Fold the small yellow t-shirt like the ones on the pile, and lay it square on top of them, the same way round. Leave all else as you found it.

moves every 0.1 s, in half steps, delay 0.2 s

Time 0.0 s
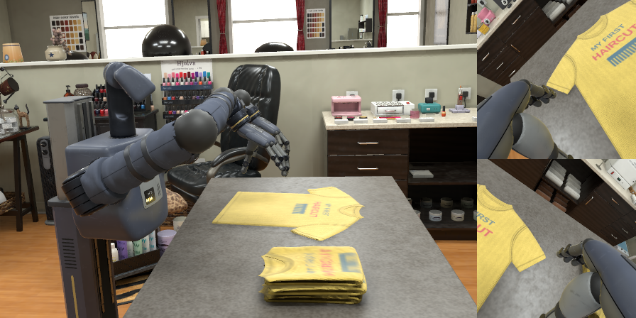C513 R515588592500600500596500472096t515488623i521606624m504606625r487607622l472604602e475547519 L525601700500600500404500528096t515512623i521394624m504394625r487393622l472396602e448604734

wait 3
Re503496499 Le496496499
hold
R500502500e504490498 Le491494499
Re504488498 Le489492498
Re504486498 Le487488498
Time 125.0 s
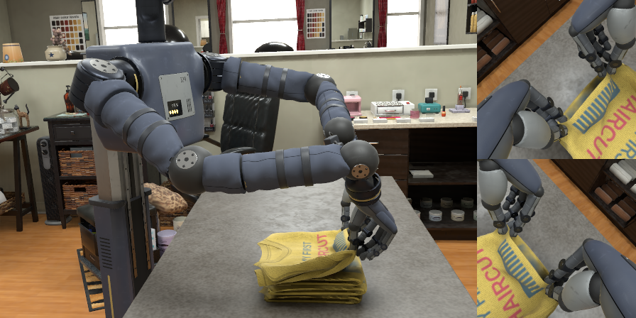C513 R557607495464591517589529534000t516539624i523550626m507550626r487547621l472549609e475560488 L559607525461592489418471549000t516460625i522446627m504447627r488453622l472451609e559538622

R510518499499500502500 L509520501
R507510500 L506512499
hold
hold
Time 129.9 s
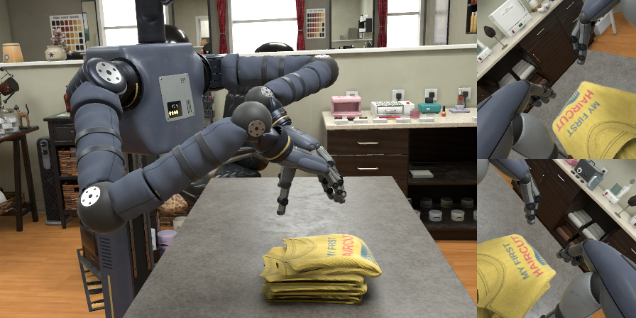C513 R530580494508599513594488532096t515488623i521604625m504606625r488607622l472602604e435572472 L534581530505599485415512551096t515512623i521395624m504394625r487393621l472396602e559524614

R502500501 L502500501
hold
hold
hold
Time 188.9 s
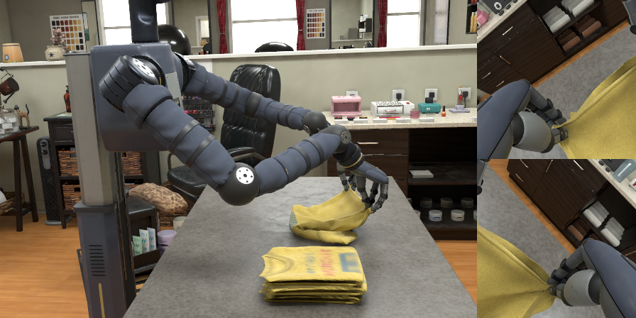C513 R583611575499600507598499520000t510543624i519551626m502554627r487547622l472549609e497577519 L581611620500600493401501511001t515464625i520447626m504449626r487453622l472451610e512556694

R500500500
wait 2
R493484500501500498500 L496484499500504500500
R486470500502500497500 L492468502499506497500
R478462500501500496500 L487456506499508494500
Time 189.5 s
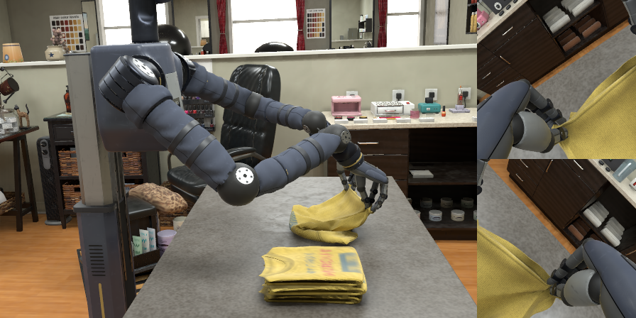C513 R583611575499600507598500520000t510543624i519551626m502554627r487547622l472549609e496577519 L581611620500600493401501511001t515464625i520447626m504449626r487453622l472451610e512556694

R473460501501500496500 L481454504498510496500
R469456504 L477454502498512496500
R465454503502500497500 L477456502499512497500
R462456504501500496500 L473458501499512494500
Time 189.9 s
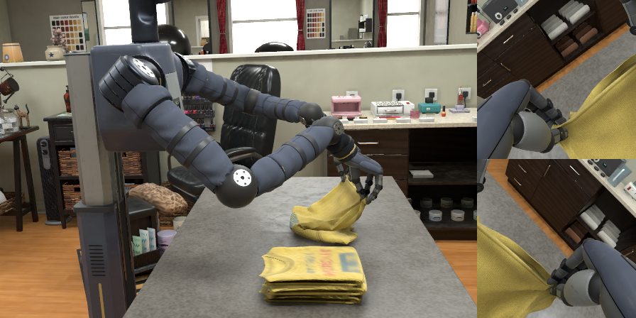C513 R579604576502600508598496520000t510543624i519551626m502554627r487547622l472549609e495578516 L578603620502600492402503517001t515464625i520447626m504449626r487453622l472451610e510553698

R459458504500500493500 L469458504500512493500
R456460505500502493500 L466464504500512493500
R455464504499502494500 L466466504499510494500e485478526
R461470505499502494500 L467472502501510496500
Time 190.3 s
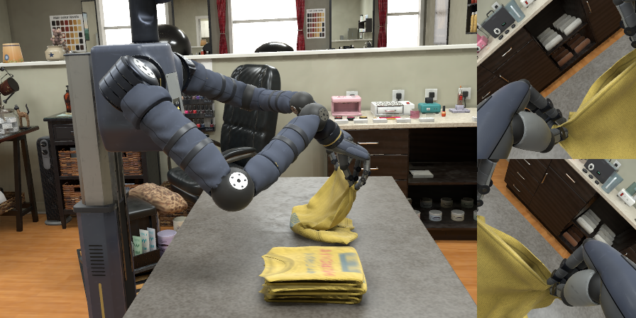C513 R572594576506599508598492520000t510543624i519550626m502554628r487547622l472549609e493578513 L573594621506599491404508526000t515464625i520447626m504449626r487453622l472451610e508550703

R468478505 L472478503501508496500
R481488504 L484488502499506497500
R493496500500500500500 L494496501
hold
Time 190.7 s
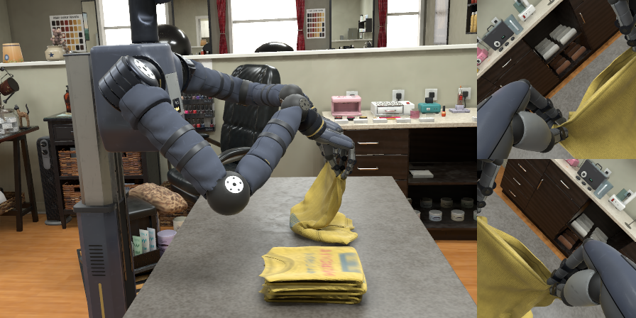C513 R563588577511599508598488518000t510543624i519550626m502554627r487547622l472549609e491580511 L566588622509599491406512532000t516463625i520447626m504449626r487453622l472451610e504546708

hold
R500500500
hold
hold
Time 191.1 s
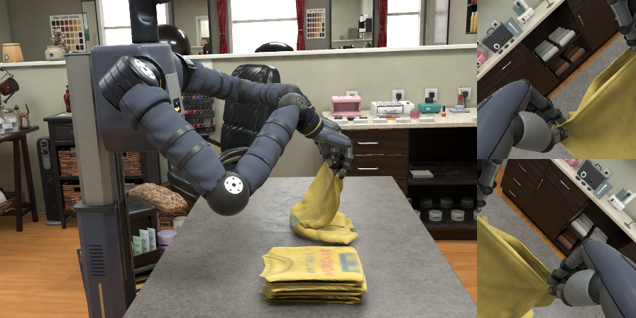C513 R562587577511599508598488518000t510543624i519550626m502554627r487547622l472549609e491580511 L565587622509599490407512533000t516463625i520447626m504449626r487453622l472451610e504546709

B497500500
B488500500
B475500500
B463500500
B452500501
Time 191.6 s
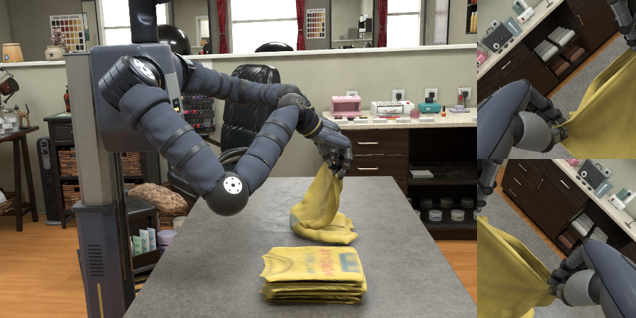C513 R561588578510599508598488518000t510543624i519550626m502554627r487547622l472549609e489580511 L564588622509599490407512534000t516463625i520447626m504449626r487453622l472451610e502546709

B444500501
B438500500
B435500500
B436500500
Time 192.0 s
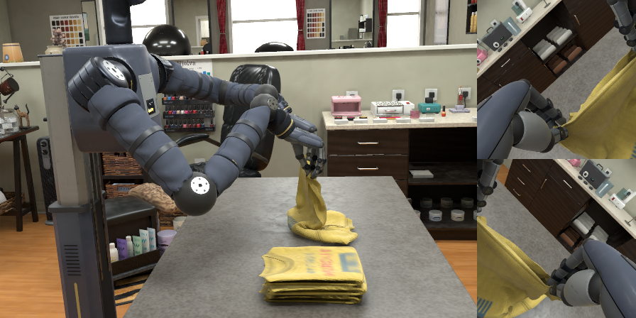C513 R541587580511599508598488518000t510543624i519550626m502554627r487547622l472549609e470580514 L545587624509599490407512534000t516463625i520447626m504449626r487453622l472451610e483546711

B439500500
B445500499
B454500500
B465500500
